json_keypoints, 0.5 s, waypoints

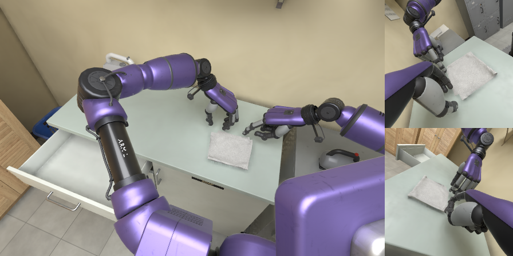R 777 120 943, 1 5 -100, 17 98 5, 0, tips 57 137 165, 51 193 212, 10 71 112, -17 65 103, -38 66 95. L 771 383 955, -1 4 -100, -11 99 4, 51, tips 26 -44 218, 37 -120 219, 7 -121 219, -22 -121 213, -48 -125 191. Camera 6 308 1807, 62 18 -77, 34 -94 6
{"right": {"points": [776.2, 114.0, 1062.9, 775.3, 110.6, 942.5, 778.7, 130.3, 943.6], "thumb": [57.0, 136.6, 165.4], "index": [50.6, 192.7, 212.2], "middle": [9.6, 70.5, 111.7], "ring": [-17.1, 65.4, 102.9], "little": [-38.3, 65.5, 95.3]}, "left": {"points": [772.1, 378.3, 1074.5, 767.2, 418.3, 956.1, 775.1, 348.1, 953.1], "thumb": [26.2, -43.6, 217.8], "index": [36.8, -120.4, 219.3], "middle": [6.9, -120.6, 219.4], "ring": [-22.0, -121.0, 212.8], "little": [-48.1, -124.6, 191.2]}}

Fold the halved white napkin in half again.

{"right": {"points": [777.6, 121.7, 1046.2, 776.9, 118.1, 925.9, 780.3, 137.8, 926.9], "thumb": [56.9, 136.5, 165.3], "index": [50.8, 192.6, 212.3], "middle": [9.6, 70.6, 111.6], "ring": [-17.2, 64.7, 103.5], "little": [-38.1, 65.5, 95.2]}, "left": {"points": [764.2, 387.5, 1060.8, 767.3, 428.3, 942.6, 775.4, 358.0, 939.7], "thumb": [26.1, -43.1, 217.7], "index": [36.8, -120.6, 219.4], "little": [-48.1, -124.5, 191.3]}}
